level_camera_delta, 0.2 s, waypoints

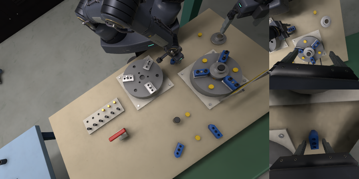R 122 737 418, 23 96 17, -57 -1 82, 56. L 329 470 384, 0 100 0, 99 0 14, 110. Base. Camera 763, -18 94 29, 98 19 0

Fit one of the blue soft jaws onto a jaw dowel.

R501505500500500500500 L500500500 B500500500
